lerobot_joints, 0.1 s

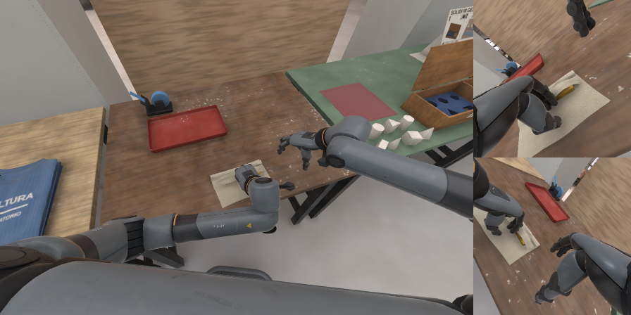R joints 36 71 -56 122 61 -43 11, 519 -154 100, 0 0 -100, 66 76 0, 86, tips 17 -5 124, 28 97 124, 6 98 124, -13 41 67. L joints 22 17 -71 102 -17 -101 100, 448 -3 19, 11 5 -99, -88 -45 -12, 21, tips 17 -27 123, 25 -65 125, 6 -65 124, -13 -40 67. Torso joints 709. Base. Head 6 54. Camera 122 7 634, 58 6 -81, 10 -100 0
{"right_j1.pos": 35.5, "right_j2.pos": 71.1, "right_j3.pos": -56.0, "right_j4.pos": 121.7, "right_j5.pos": 60.8, "right_j6.pos": -42.7, "right_j7.pos": 11.2, "right_grip.pos": 90, "right_thumb_x.pos": 16.8, "right_thumb_y.pos": -4.6, "right_thumb_z.pos": 123.9, "right_index_x.pos": 28.2, "right_index_y.pos": 97.4, "right_index_z.pos": 124.3, "right_middle_x.pos": 5.6, "right_middle_y.pos": 98.3, "right_middle_z.pos": 124.4, "right_ring_x.pos": -13.1, "right_ring_y.pos": 40.7, "right_ring_z.pos": 66.8, "left_j1.pos": 22.2, "left_j2.pos": 17.4, "left_j3.pos": -70.7, "left_j4.pos": 102.4, "left_j5.pos": -16.9, "left_j6.pos": -101.0, "left_j7.pos": 99.5, "left_grip.pos": 22, "left_thumb_x.pos": 16.9, "left_thumb_y.pos": -26.9, "left_thumb_z.pos": 123.4, "left_index_x.pos": 25.1, "left_index_y.pos": -64.9, "left_index_z.pos": 124.7, "left_middle_x.pos": 5.6, "left_middle_y.pos": -64.9, "left_middle_z.pos": 124.4, "left_ring_x.pos": -13.1, "left_ring_y.pos": -40.1, "left_ring_z.pos": 66.8, "t1.pos": 709.1, "forward.pos": 0.0, "left.pos": 0.0, "turn_left.pos": 0.0, "pan.pos": 5.6, "tilt.pos": 54.5}

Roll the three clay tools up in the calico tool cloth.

{"right_j1.pos": 35.6, "right_j2.pos": 71.1, "right_j3.pos": -56.0, "right_j4.pos": 121.6, "right_j5.pos": 60.9, "right_j6.pos": -42.7, "right_j7.pos": 11.1, "right_grip.pos": 90, "right_thumb_x.pos": 17.0, "right_thumb_y.pos": -4.5, "right_thumb_z.pos": 123.9, "right_index_x.pos": 28.5, "right_index_y.pos": 97.7, "right_index_z.pos": 125.0, "right_middle_x.pos": 5.6, "right_middle_y.pos": 97.9, "right_middle_z.pos": 124.4, "right_ring_x.pos": -13.4, "right_ring_y.pos": 40.4, "right_ring_z.pos": 66.4, "left_j1.pos": 22.0, "left_j2.pos": 17.5, "left_j3.pos": -70.9, "left_j4.pos": 102.2, "left_j5.pos": -16.8, "left_j6.pos": -100.8, "left_j7.pos": 99.7, "left_grip.pos": 33, "left_thumb_x.pos": 15.7, "left_thumb_y.pos": -16.9, "left_thumb_z.pos": 124.4, "left_index_x.pos": 25.0, "left_index_y.pos": -66.5, "left_index_z.pos": 124.7, "left_middle_x.pos": 5.6, "left_middle_y.pos": -66.7, "left_middle_z.pos": 124.5, "left_ring_x.pos": -13.2, "left_ring_y.pos": -40.0, "left_ring_z.pos": 66.9, "t1.pos": 708.9, "forward.pos": 0.0, "left.pos": 0.0, "turn_left.pos": 0.0, "pan.pos": 5.5, "tilt.pos": 54.4}
